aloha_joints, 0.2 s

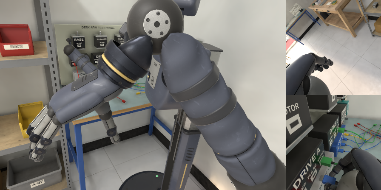R joints 41 13 31 79 -66 -104 115, 458 -636 199, 20 -59 -79, -95 -32 0, 5, tips 16 32 125, 16 59 126, 7 45 63, -10 43 56, -22 41 51. L joints 4 83 44 112 88 -102 17, 389 470 442, 0 0 -100, -100 0 0, 96, tips 15 12 123, 21 -106 124, 4 -106 125, -13 -107 122, -28 -104 102. Torso joints 755. Base. Camera 360 731 666, -24 -86 -46, -97 22 9
[0.064, 1.442, 0.769, 1.949, 1.538, -1.780, 0.294, 1.00, 0.015, 0.012, 0.123, 0.021, -0.106, 0.124, 0.004, -0.106, 0.125, -0.013, -0.107, 0.122, -0.028, -0.104, 0.102, 0.719, 0.220, 0.549, 1.383, -1.155, -1.807, 2.006, 0.06, 0.016, 0.032, 0.125, 0.016, 0.059, 0.126, 0.007, 0.045, 0.063, -0.010, 0.043, 0.056, -0.022, 0.041, 0.051, 0.755, 0.000, 0.000, 0.000]

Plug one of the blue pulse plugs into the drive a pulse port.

[0.063, 1.442, 0.769, 1.949, 1.538, -1.779, 0.294, 1.00, 0.015, 0.012, 0.123, 0.021, -0.106, 0.124, 0.004, -0.106, 0.125, -0.013, -0.107, 0.122, -0.028, -0.104, 0.102, 0.725, 0.223, 0.553, 1.368, -1.159, -1.804, 2.017, 0.00, 0.016, 0.039, 0.123, 0.017, 0.052, 0.124, 0.007, 0.045, 0.065, -0.010, 0.042, 0.057, -0.022, 0.042, 0.052, 0.755, 0.000, 0.000, 0.000]
